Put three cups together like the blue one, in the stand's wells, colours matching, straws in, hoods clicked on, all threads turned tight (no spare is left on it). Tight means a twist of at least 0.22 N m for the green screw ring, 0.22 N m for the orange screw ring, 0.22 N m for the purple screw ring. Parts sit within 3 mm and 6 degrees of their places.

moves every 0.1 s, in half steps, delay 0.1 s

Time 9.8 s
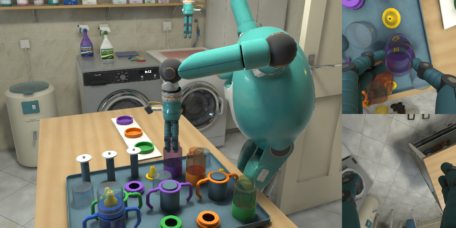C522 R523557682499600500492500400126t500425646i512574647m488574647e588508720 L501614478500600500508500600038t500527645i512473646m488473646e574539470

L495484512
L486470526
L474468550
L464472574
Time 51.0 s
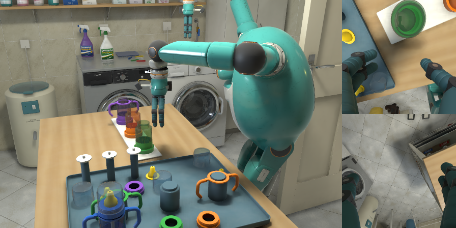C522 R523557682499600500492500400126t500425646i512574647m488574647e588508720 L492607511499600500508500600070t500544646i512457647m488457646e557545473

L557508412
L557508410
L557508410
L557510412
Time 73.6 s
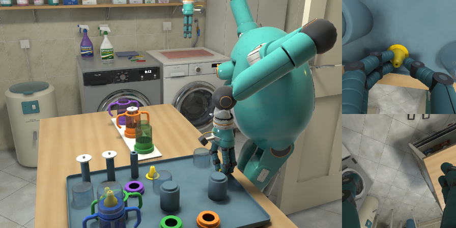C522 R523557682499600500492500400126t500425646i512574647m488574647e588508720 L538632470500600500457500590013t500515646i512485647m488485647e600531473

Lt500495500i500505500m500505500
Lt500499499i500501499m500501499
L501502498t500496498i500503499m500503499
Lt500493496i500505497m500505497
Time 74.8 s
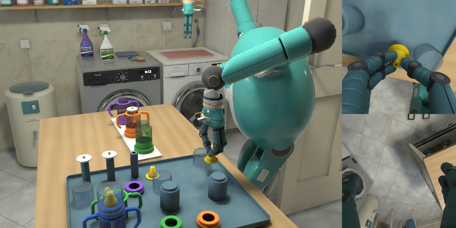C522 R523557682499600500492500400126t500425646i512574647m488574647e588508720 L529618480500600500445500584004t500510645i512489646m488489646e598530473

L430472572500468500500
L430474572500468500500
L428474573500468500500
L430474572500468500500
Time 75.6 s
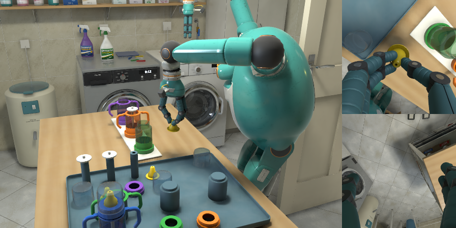C522 R523557682499600500492500400126t500425646i512574647m488574647e588508720 L499606511500600500413500549004t500510645i512489646m488489646e563542472

L430476572500468500500
L430476572500468500500
L430472572501468502500
L431474574501468502500
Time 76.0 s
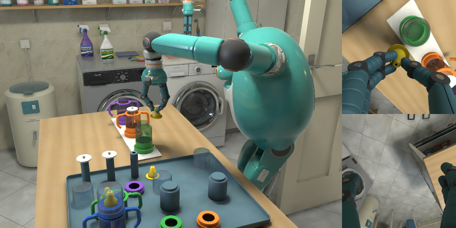C522 R523557682499600500492500400126t500425646i512574647m488574647e587508720 L484600527500600500404500527004t500510645i512489646m488489646e543545481

L432476572500468500500
L436478569500470500500
L438478564499472502500
L451482550499478502500
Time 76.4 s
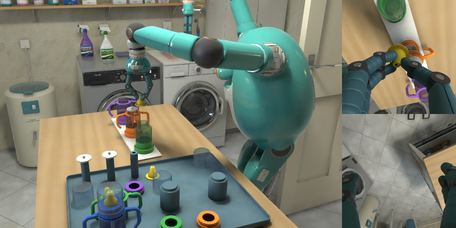C522 R523557682499600500492500400126t500425646i512574647m488574647e588508720 L469594543501600500400501504004t500510645i512489646m488489646e526546495

L468488535501484502500
L484494517
hold
L499500498500500500500
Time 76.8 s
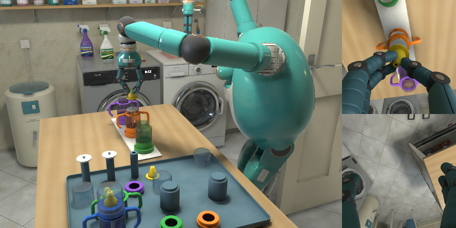C522 R523557682499600500492500400126t500425646i512574647m488574647e588508720 L462591551500600500400500491004t500510645i512489646m488489646e519545504

hold
L500502500
L498514501500500494500
L496528499499500488500
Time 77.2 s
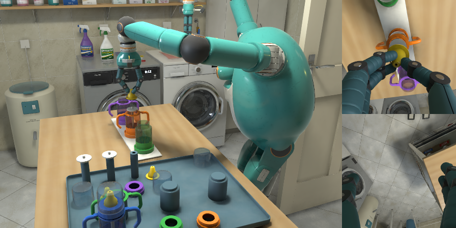C522 R523557682499600500492500400126t500425646i512574647m488574647e588508720 L462592551500600500400500491004t500510645i512489646m488489646e519545504

L498532499499500490500
L500528500
L500520500
L500514500
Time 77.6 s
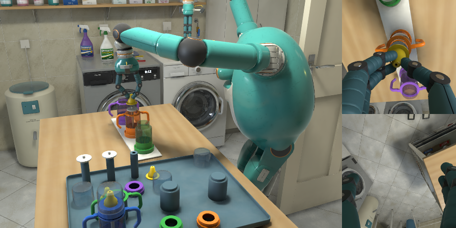C522 R523557682499600500492500400126t500425646i512574647m488574647e587508720 L461598551506600500401506491004t500510645i512489646m488489646e518548506

L500508500
hold
hold
hold
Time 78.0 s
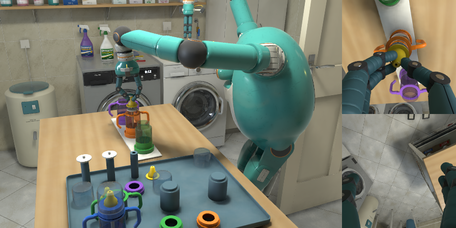C522 R523557682499600500492500400126t500425646i512574647m488574647e588508720 L461600551506600500401506491004t500510645i512489646m488489646e518549506

L500500500
L500504500m500506498
L500508500
L500510500
L500510500
L500510500
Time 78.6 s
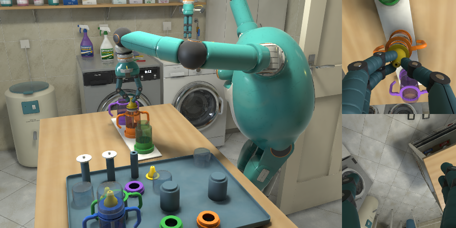C522 R523557682499600500492500400126t500425646i512574647m488574647e587508720 L461601551506600500401506491004t500510645i512489646m488489646e518550506

L500508500
hold
L500502500
hold
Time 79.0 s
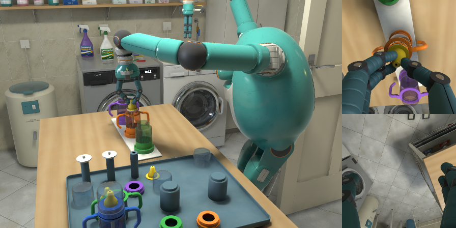C522 R523557682499600500492500400126t500425646i512574647m488574647e587508720 L461603551506600500401506491004t500510645i512489646m488489646e518550506

hold
Lt500497499i500502499m500503499
L500502500t500499500i500499500m500501500
Lt500502500i500498500m500498500
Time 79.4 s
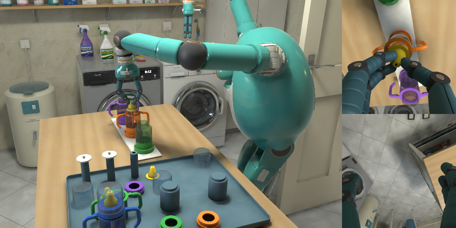C522 R523557682499600500492500400126t500425646i512574647m488574647e588508720 L461603551506600500401506491004t500511645i512489646m488489646e518550506

Lt500503500i500497500m500497500
L500498500t500504500i500496500m500496500
L500494500t500508500i500491500m500492500
L500486500t500516500i500484500m500484500
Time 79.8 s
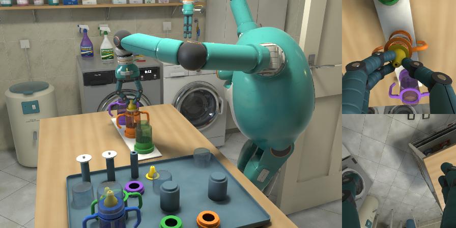C522 R523557682499600500492500400126t500425646i512574647m488574647e587508720 L461603551506600500401506491012t500514645i512486646m488485647e517550506

L501482498t500523500i500478500m500478500
L509488481500498500500t500523500i500478500m500478500
L520502457500494500500
L531512432500490500500e543494443
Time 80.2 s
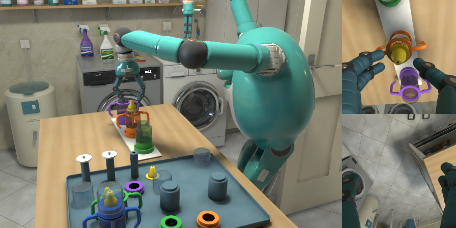C522 R523557682499600500492500400126t500425646i512574647m488574647e588508720 L462600549506600500401506490053t500535646i512466647m488466647e518549505

L539514415501486502500i500497500
L544514408501486502500
L545518405500486500500
L545514405500486500500
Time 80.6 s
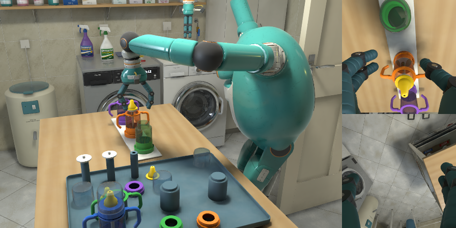C522 R523557682499600500492500400126t500425646i512574647m488574647e588508720 L470603532505600500402505481067t500543645i512458646m488458647e530548491

L545514405500486500500
L545516405498486501500
L546516407498486501500
L546514407501486502500
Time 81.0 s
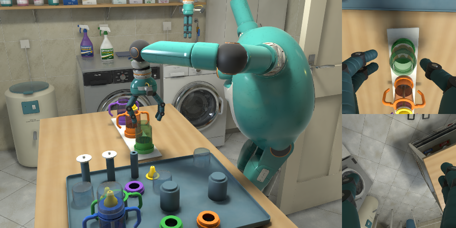C522 R523557682499600500492500400126t500425646i512574647m488574647e588508720 L480606511504600501405504471068t500543645i512458646m488458647e545547479

L545514405501486502500
L545516405500486500500
L543516406500486500500
L545514405498484501500
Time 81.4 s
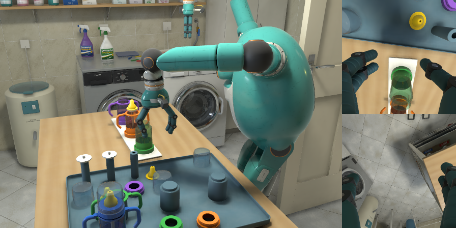C522 R523557682499600500492500400126t500425646i512574647m488574647e588508720 L490610490503600501408503461068t500543645i512458646m488458647e560544472

L545514405498486501500
L545516405500486500500
L545516405501486502500
L545514405499486502500
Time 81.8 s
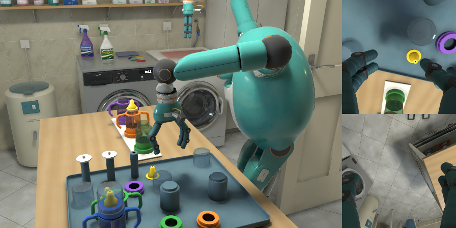C522 R523557682499600500492500400126t500425646i512574647m488574647e588508720 L501614467502600501414503449068t500543645i512458646m488458647e574540470

L544514408498486501500
L544516408498486501500
L544518408498486501500
L544524408499486502500
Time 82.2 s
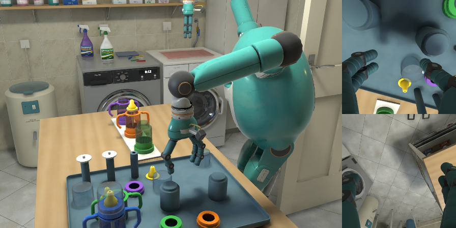C522 R523557682499600500492500400126t500425646i512574647m488574647e588508720 L509617448502600501419502441068t500543645i512458646m488458647e578539469

L542530410501486502500
L541532414500486500500
L537532422498488501500
L529524438498490501500
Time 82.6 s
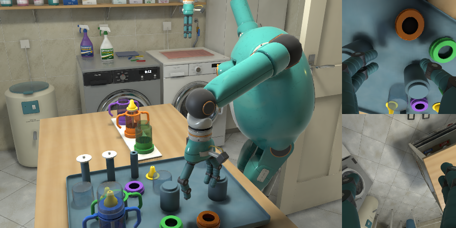C522 R523557682499600500492500400126t500425646i512574647m488574647e588508720 L518623428501600501426501433068t500543645i512458646m488458647e576541469

L520516457498494501500
L511508478
L502504493
hold
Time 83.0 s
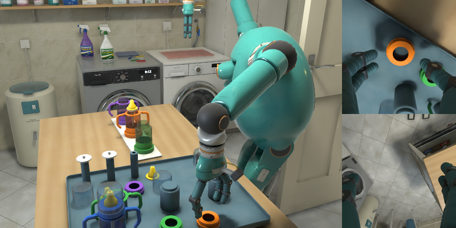C522 R523557682499600500492500400126t500425646i512574647m488574647e588508720 L523627418500600500429500429068t500543645i512458646m488458647e574544468

L500500500
L500502500
L496516499
L494532500
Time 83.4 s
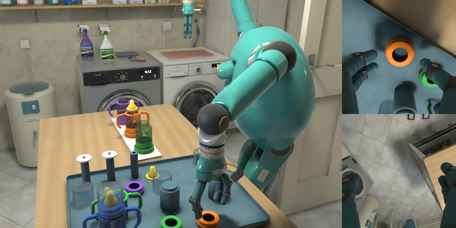C522 R523557682499600500492500400126t500425646i512574647m488574647e588508720 L523627418500600500429500429068t500543645i512458646m488458647e574545468

L496538499
L498536499
L500530500
L500520500
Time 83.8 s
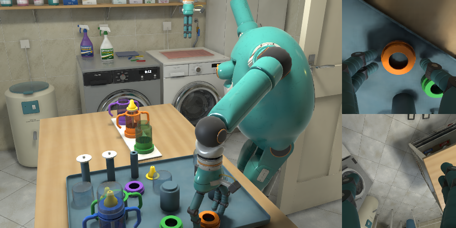C522 R523557682499600500492500400126t500425646i512574647m488574647e588508720 L522636418500600500429500429068t500543645i512458646m488458647e571548468

L500510500
hold
hold
Lt500496500i500504500m500504500
Lt500488500i500512500m500512500
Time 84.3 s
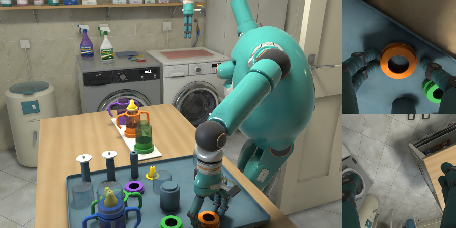C522 R523557682499600500492500400126t500425646i512574647m488574647e588508720 L522637418500600500429500429067t500542645i512459646m488458647e570550468

Lt500488500i500512500
Lt500496500i500503500m500503500
L502502499t500489498i500507499m500505499
Lt500481495i500514497m500512497
Lt500478494i500517496m500515497
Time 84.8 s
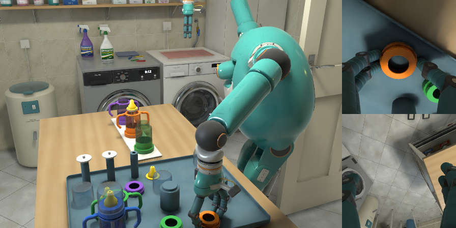C522 R523557682499600500492500400126t500425646i512574647m488574647e588508720 L522637418500600500429500429054t500536646i512464647m488465647e570549468

L500498500500498500500t500477494i500520496m500517497
L498480507
L492460517500496500500
L481444538500492500500
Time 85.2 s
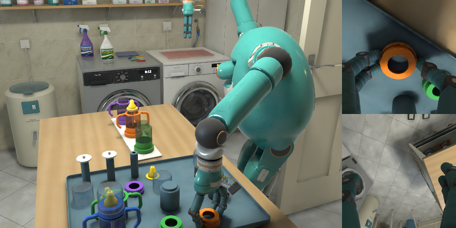C522 R523557682499600500492500400126t500425646i512574647m488574647e588508720 L522635419500600500430500429052t500535645i512465646m488466646e571548468

L473440561500486500500
L466440573500484500500
L463446578500482500500
L462458584500480500500
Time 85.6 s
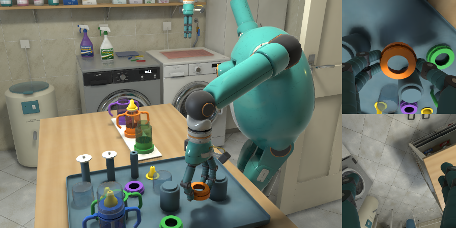C522 R523557682499600500492500400126t500425646i512574647m488574647e588508720 L515620435500600500439500421052t500535645i512465646m488466646e578539469

L462470589500480500500
L458476590500480500500
L456478592502478499500
L458482592502478499500
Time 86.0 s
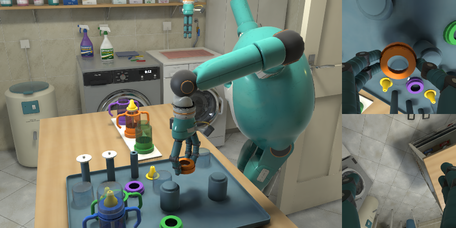C522 R523557682499600500492500400126t500425646i512574647m488574647e588508720 L507615452500600499450499413052t500535645i512465646m488466646e578538470

L456482592500478500500
L456480592500478500500
L458480592500478500500
L458480592500478500500
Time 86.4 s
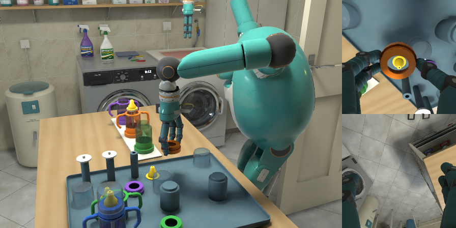C522 R523557682499600500492500400126t500425646i512574647m488574647e588508720 L498610472500600500465500406052t500535645i512465646m488466646e573540470

L458480592502480501500
L458482590502480501500e445516512
L456480592500478500500e438514516
L457480594500478500500e433514522
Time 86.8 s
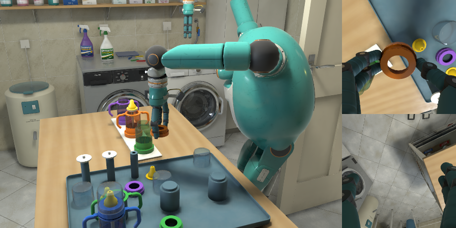C522 R523557682499600500492500400126t500425646i512574647m488574647e588508720 L489606492500600500480500402052t500535645i512465646m488466646e563544471

L458482592500478500500
L458482592500478500500
L456478590501480502500
L456480592500480500500
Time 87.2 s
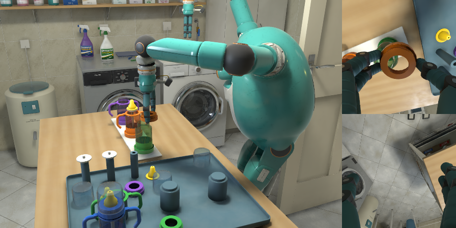C522 R523557682499600500492500400126t500425646i512574647m488574647e588508720 L479601513500600500497500400052t500535645i512465646m488466646e548547477

L458480592500478500500
L458480592501478502500
L458482592501480502500
L460486589500480500500
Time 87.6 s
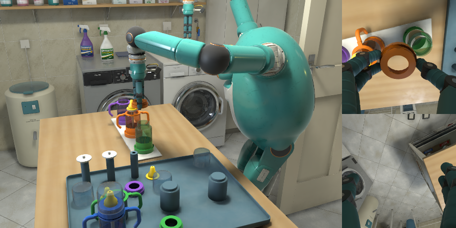C522 R523557682499600500492500400126t500425646i512574647m488574647e588508720 L470597533500600500512500401052t500535645i512465646m488466646e532549488

L462492583500482500500
L471500563500486500500
L480504543501490502500
L489504522501494502500
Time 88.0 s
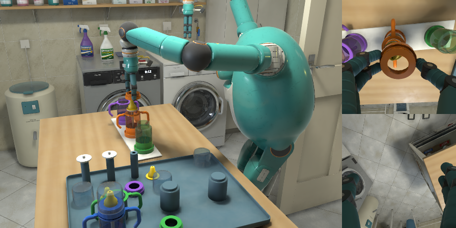C522 R523557682499600500492500400126t500425646i512574647m488574647e588508720 L463596549500600500525500403052t500535645i512465646m488466646e521550501

hold
hold
hold
L499516498
L499532496
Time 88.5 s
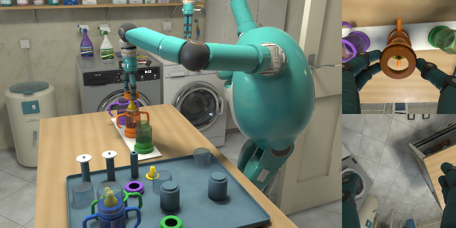C522 R523557682499600500492500400126t500425646i512574647m488574647e588508720 L462596551500600500526500404052t500535645i512465646m488466646e519550503

L499538496
L500532500e501506498
L500524500
L500514500
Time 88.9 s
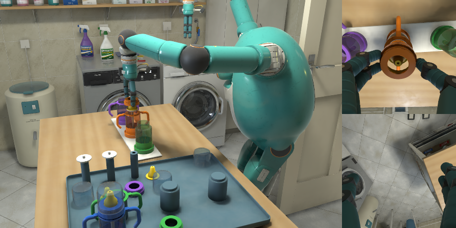C522 R523557682499600500492500400126t500425646i512574647m488574647e588508720 L462603551500600500526500403052t500535645i512465646m488466646e519553502

hold
hold
hold
L500500500
